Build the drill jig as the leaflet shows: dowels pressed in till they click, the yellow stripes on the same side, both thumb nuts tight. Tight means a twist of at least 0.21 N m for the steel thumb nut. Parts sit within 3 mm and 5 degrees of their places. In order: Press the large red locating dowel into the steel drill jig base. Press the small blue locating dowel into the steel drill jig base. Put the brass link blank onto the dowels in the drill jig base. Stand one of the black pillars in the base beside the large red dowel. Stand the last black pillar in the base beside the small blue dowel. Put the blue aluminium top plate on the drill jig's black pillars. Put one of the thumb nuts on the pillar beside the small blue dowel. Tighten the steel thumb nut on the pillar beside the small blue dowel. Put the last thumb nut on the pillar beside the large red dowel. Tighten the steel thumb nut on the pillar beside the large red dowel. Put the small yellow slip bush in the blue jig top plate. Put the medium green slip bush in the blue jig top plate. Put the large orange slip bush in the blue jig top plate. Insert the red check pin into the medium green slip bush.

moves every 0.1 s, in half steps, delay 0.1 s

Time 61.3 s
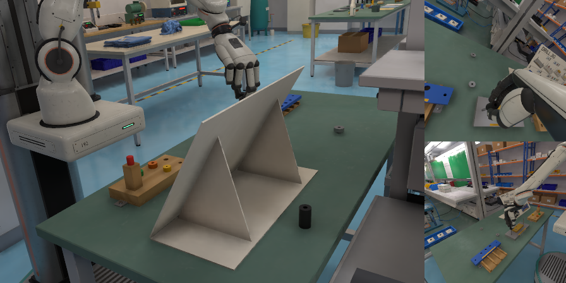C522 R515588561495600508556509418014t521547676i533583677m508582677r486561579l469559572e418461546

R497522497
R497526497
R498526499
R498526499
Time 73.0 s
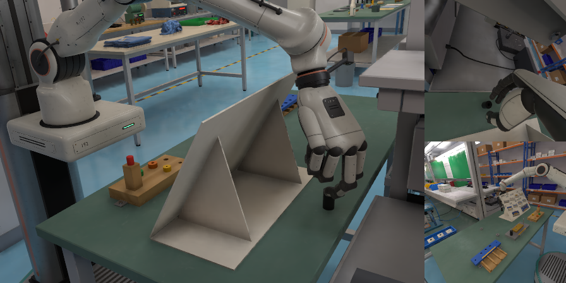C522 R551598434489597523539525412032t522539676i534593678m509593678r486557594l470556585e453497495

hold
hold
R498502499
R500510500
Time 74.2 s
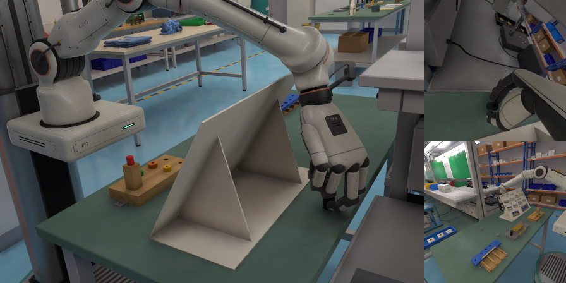C522 R551607434489597523540525412032t522539676i534593678m509593678r486557594l470555585e455501494

Rt500502500i500497500m500498500
Rt500504500i500494500m500495500
Rt500504500
Rt500504500i500494500m500495500
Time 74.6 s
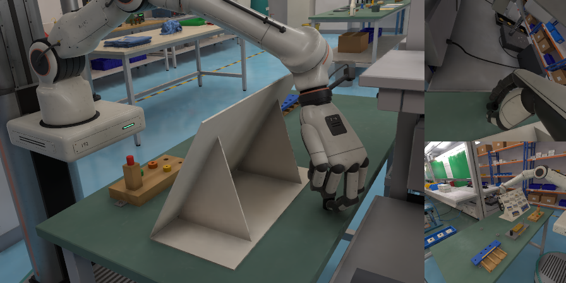C522 R551607435489597523540525412024t522543676i534588678m509589678r486557594l470555585e455501494

Rt500503500i500494500m500495500
Rt500504500i500494500m500495500
Rt500499500i500499499m500495500
Rt500503499i499497499m500500499
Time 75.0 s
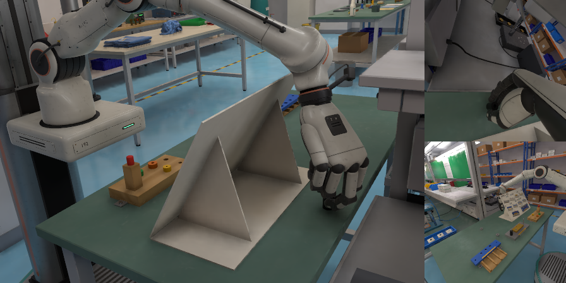C522 R551607435489597523540525412019t522544677i534583679m509584678r486557594l470555585e455501494

Rt500508498i499496499m500499499r500501497l500501497
Rt501510498i499495499m500498499r500500496l501500496
Rm500497499r500500496l501501496
Rt501509498i499494498m500496498r500500496l501501496
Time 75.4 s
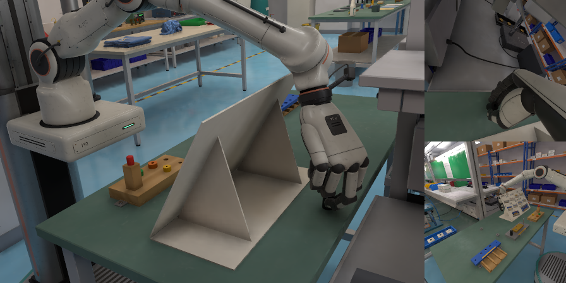C522 R551607435489597523540525412017t521546676i534583678m509584678r486557590l470556581e455500494

Rm500495498r500500496l501501496
Rr499500496l500501497
Rr499501496l500501497
R497496500m500496499r500501496l500501497
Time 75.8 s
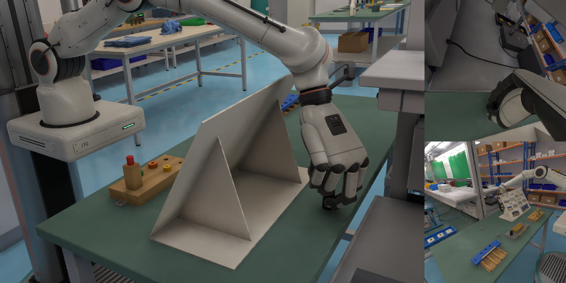C522 R551607434489597523540525412016t521546676i534582678m509584678r486557585l470558577e455500494

R497490500
R493480496t502508498r500501497l500501497
R480464486503502500500
R465452473504504501500t502508498m500496498r499502498
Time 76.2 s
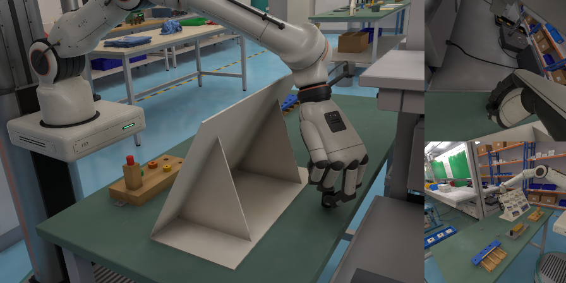C522 R549603433489597524539526412016t521546676i534583678m509583678r486558581l469559573e453498494

R451440462504504501500t502510498i499494498l500501499
R442430457505506504500t502511497i499493498m500495498r499502499
R442420460505506504500t502512497
R447412467506504502500t502511497
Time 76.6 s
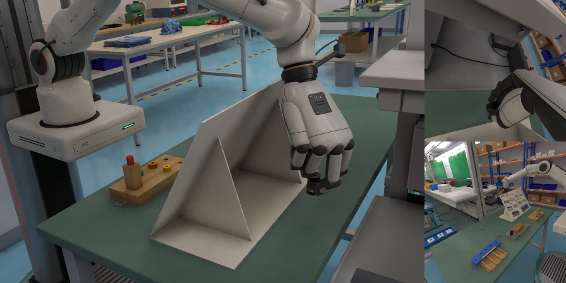C522 R538589425489596527535529411015t521547676i534583678m509583678r485560580l469560572e445490491

R461406481504504501500m500495497r500501499
R477398494503504503500
R490394510500504503500
R498392522500504500500
